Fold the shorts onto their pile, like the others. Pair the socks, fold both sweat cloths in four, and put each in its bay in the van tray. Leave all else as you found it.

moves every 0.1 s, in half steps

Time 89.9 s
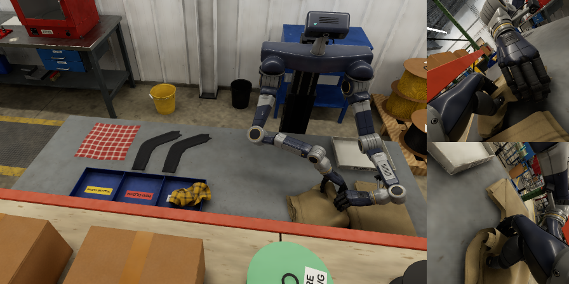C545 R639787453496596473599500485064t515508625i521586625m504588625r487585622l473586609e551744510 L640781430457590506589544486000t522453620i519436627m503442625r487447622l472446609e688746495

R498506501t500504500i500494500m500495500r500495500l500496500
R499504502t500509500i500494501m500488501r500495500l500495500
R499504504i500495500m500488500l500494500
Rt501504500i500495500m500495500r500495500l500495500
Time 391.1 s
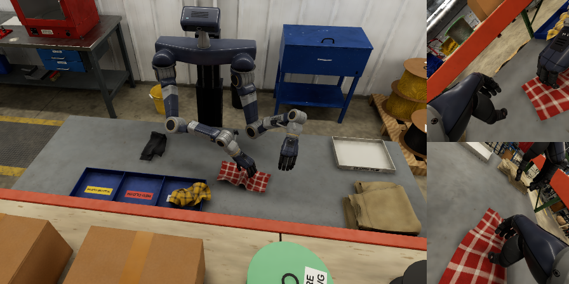C545 R536784484501600500593499462046t515516624i521577625m504577626r487578622l473579610e444743531 L578757472495599485534516593040t515480625i521425626m504425625r487425622l472423610e554762542

R500516500 L507490506498496499500
R498508501 L503494505
hold
hold
hold
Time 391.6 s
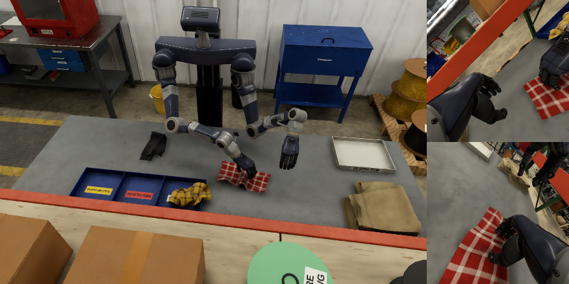C545 R536786484501600500593499462046t515516624i521577625m504577626r487578622l473579610e444744531 L579756473495599485533516593040t515480625i521425626m504425625r487425622l472423610e554762542

R499500502t500501500i500499500m500499500r500499500l500499500
R499504502t500503500i500497500m500497500r500497500l500498500
R499506502t501505500i500498500m500498500l500497500
R499508502t500503500i500497500m500496500r500497500l500499500
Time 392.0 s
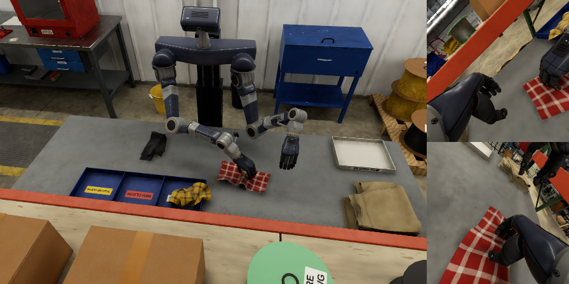C545 R536787484501600500593499462040t515520624i521575625m504575626r487575622l473577610e445744532 L579756473495599485533516593040t515480625i521425626m504425625r487425622l472423610e554762542

R499506502t500503500m500498500r500497500l500497500
R499506502498500499500t500508498i500495499m500497499r500494500l500494500
R499504502t500502500i500499500l500495500
R499502502t501507499i500496499m500497499r500495500l500495500
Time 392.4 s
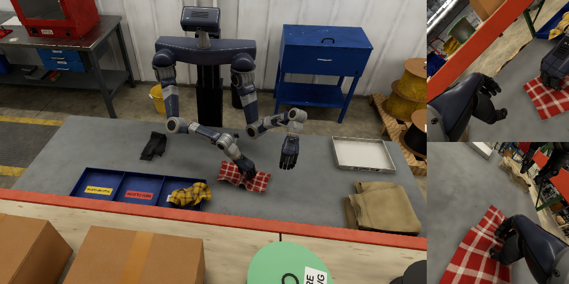C545 R537789484501600499593498462032t515524624i521571625m504572625r487570622l473572610e445745532 L579756473495599485533516593040t515480625i521425626m504425625r487425622l472423610e554762542

Rt500499500i500500501m500500501
Rt500506499i500497500m500498500r500498500
Rt500496501i500501501m500500501r500504500l500504500
hold
R498500501t500495501m500501500
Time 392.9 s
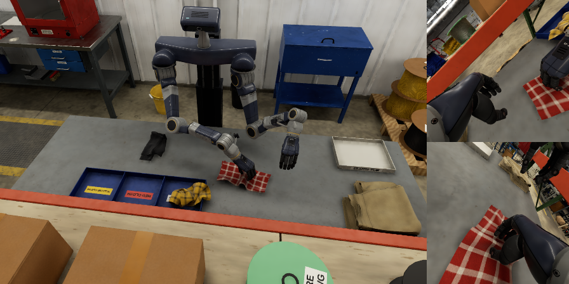C545 R537789484501600499593498462031t515525624i521570626m504571626r487571622l473573610e445745532 L579756473495599485533516593040t515480625i521425626m504425625r487425622l472423610e554762542

R498506501
R499510504
R499512504
R499512502
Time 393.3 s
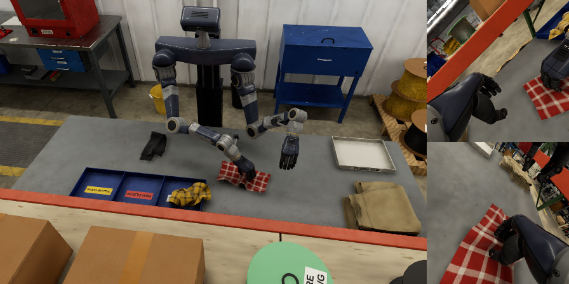C545 R537791484501600499593499462034t515523624i521571626m504571625r487572622l473574610e445745533 L579756473495599485533516593040t515480625i521425626m504425625r487425622l472423610e554762542

R499510502
R498512501
R498510501
Ri500499499r500497500l500497500
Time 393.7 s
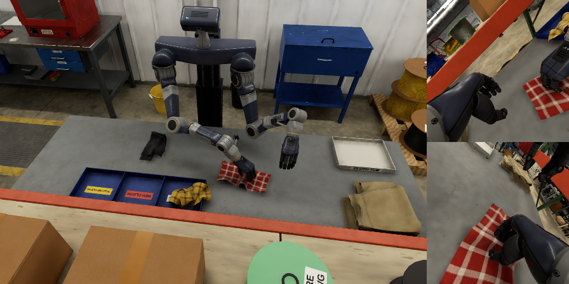C545 R537791484501600499593498462035t515521624i521571626m504571625r487572622l473574610e446745533 L579756473495599485533516593040t515480625i521425626m504425625r487425622l472423610e554762542

Rt500506499i500496499m500499500r500493500l500493500
Rt501512498i500494499m500498499
R495508503t501517497i500492499m500496499
Rt502517496i500491498m500496499
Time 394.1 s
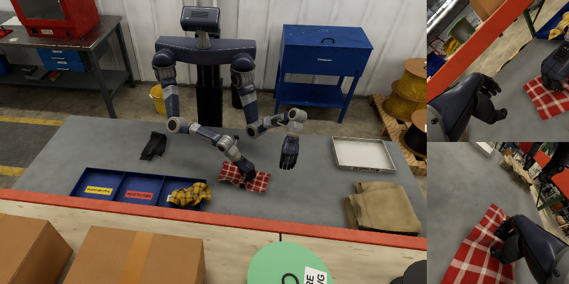C545 R537791484501600499593499462025t515528623i521566625m504570624r487566622l473568610e446745533 L579756473495599485533516593040t515480625i521425626m504425625r487425622l472423610e554762542

Rt501513496i500492498m500495499r500498500l500498499
R497506503t500505499i500495499r500497500l500497499
R497506503t499498502i500499501m500499501r500497500l500496500
R495508503t499495502i500501501r500497500
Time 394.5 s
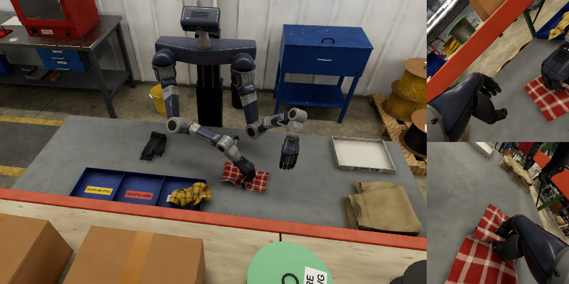C545 R537792484502600499593498462007t516540621i521559623m504564623r487562622l473564609e445745533 L579756473495599485533516593040t515480625i521425626m504425625r487425622l472423610e554762542

Rt499495502m500500501r500497500l500497500
R495510503t500495502m500500501r500497500l500497500
Rt500495502i500502501
Rt500495502l500499500
Rt499494502i500503501m500501501r500501500l500502500
Rt499492502i500505501m500502501r500505500l500505500
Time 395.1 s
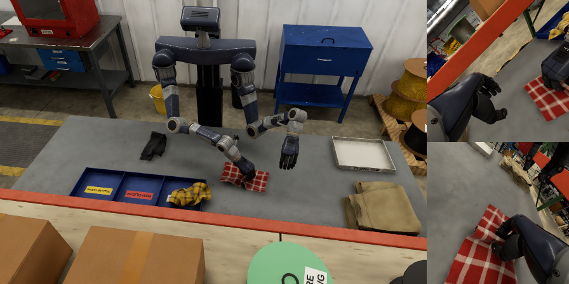C545 R537792483502600499593497462010t516537623i521560624m504563624r487559622l473561609e446745533 L579756473495599485533516593040t515480625i521425626m504425625r487425622l472423610e554762542

Rt499491502i500506501m500503501r500507500l500507500
Rt499490502i500506501l500506500
Rt499490502
R494510505i501502501m500500501r500499500l500499500
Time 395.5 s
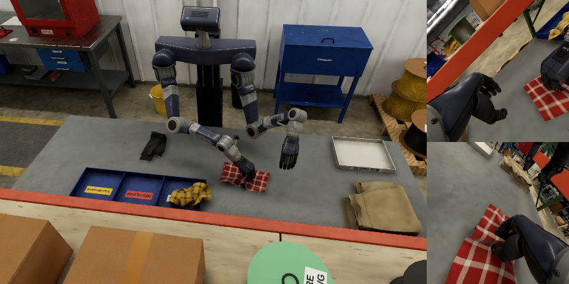C545 R537791483502600499593497462017t515533623i521565625m504565625r487566622l473568609e446745533 L579756473495599485533516593040t515480625i521425626m504425625r487425622l472423610e554762542

Rt500492502
Rt500500501r500495500l500495500
Rt501506499i500497499m500499499
Rt501510498i499495499m500497499r500496500l500496500
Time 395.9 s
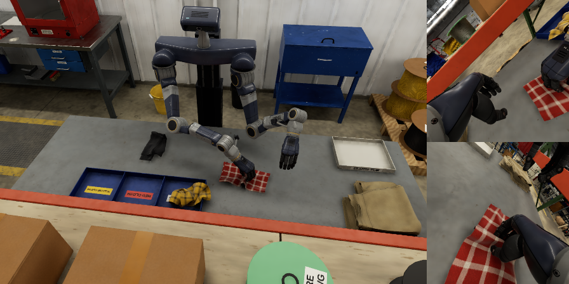C545 R537791484502600499593498462018t515532624i521565625m504565625r487562622l473564609e446745533 L579756473495599485533516593040t515480625i521425626m504425625r487425622l472423610e554762542

R495510503t502514496i499493498m500496499
Rt502513496i499493498m500496499
R495508503t501512495i500493498m500496499r500498500l500499500
Rt501510496l500498500
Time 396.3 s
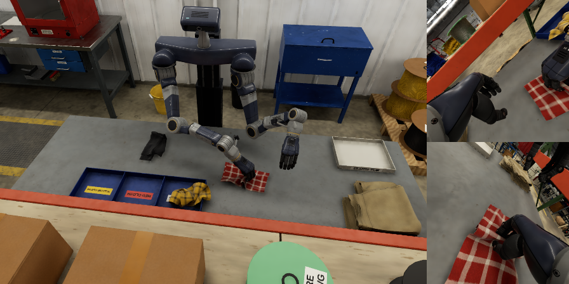C545 R537792484502600499593498462003t516543621i520560624m504561624r487560622l473562609e445745533 L579756473495599485533516593040t515480625i521425626m504425625r487425622l472423610e554762542

R493508502t501508497
R495510503
Rt500506498i500495499r500499500
Rt500505499i500496500m500498500
Rt500504499i500497499
Rt500503499i500497499r500498499l500499500
Rt500504499m500498500l500498500
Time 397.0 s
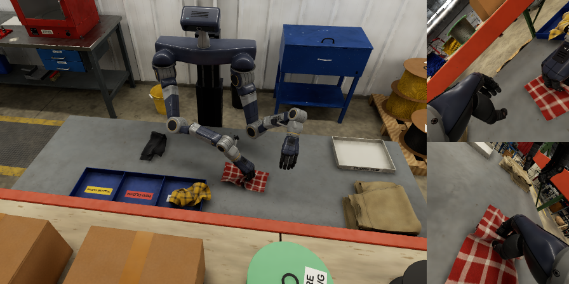C545 R537792483502600498593497462002t516542622i521559624m504560624r487558622l473559609e446745533 L579756473495599485533516593040t515480625i521425626m504425625r487425622l472423610e554762542

Rt501510496i500493498m500496499
R493510504t501513495i500492498r500499500
Rm500496499
hold
Rm500495499r500498500
hold
Rt501513494i499491497
Rl500499500
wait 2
R495494503
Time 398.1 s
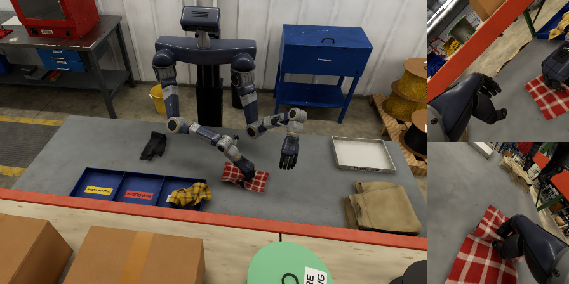C545 R537792484502600498593497462001t516543622i521559624m504559624r487556622l473557609e445745533 L579756473495599485533516593040t515480625i521425626m504425625r487425622l472423610e554762542

R493474504503498503500
R494450505t501513495
R494432505
R490426505501502498500
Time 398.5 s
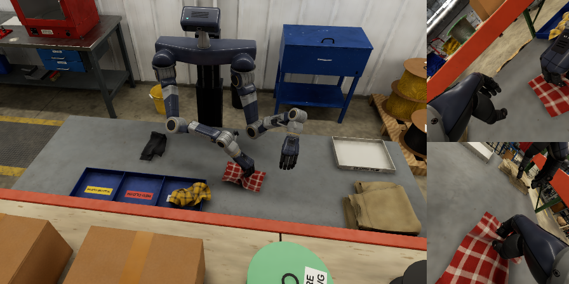C545 R536782484501600500593499463001t516543622i521559624m504559625r487556622l473557609e445743531 L579756473495599485533516593040t515480625i521425626m504425625r487425622l472423610e554762542

R484424504499502498500t501514494m501495498r500499500
R480426503497502495500
R480430505498504493500
R477440508498504493500
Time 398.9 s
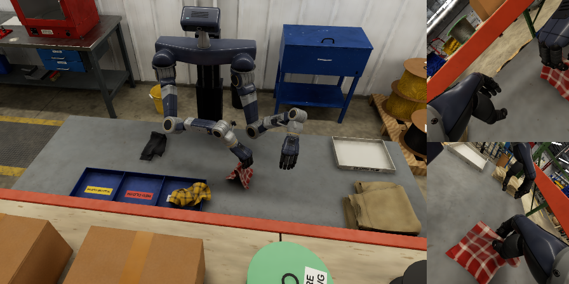C545 R533766485505600498592495461001t516543622i521559624m504559625r487555622l473557609e441742529 L579756473495599485533516593040t515480625i521425626m504425625r487425622l472423610e554762542

R472448511498506493500e474500495
R464456510496508493500e467506499
R454460509496512493500
R443462510496516493500
